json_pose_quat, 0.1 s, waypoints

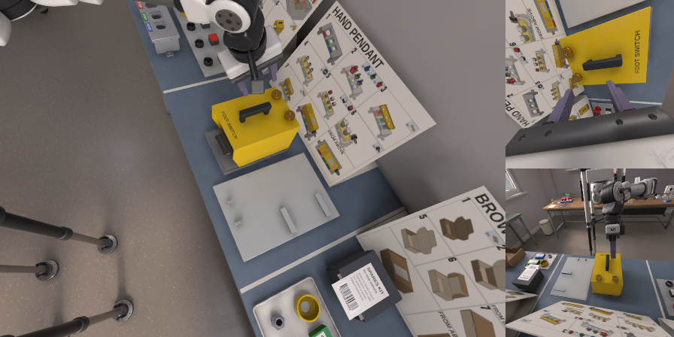R 817 127 232, 37 9 -92, -93 1 -37, 60. Base. Camera 586 -208 652, 28 32 -91, 90 -41 14
{"arm": {"position": [0.817, 0.127, 0.232], "rotation": [0.165, -0.697, 0.691, -0.102], "gripper": 0.060}, "base": [0.000, 0.000, 0.000]}

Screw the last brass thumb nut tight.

{"arm": {"position": [0.802, 0.123, 0.233], "rotation": [0.177, -0.721, 0.659, -0.120]}}
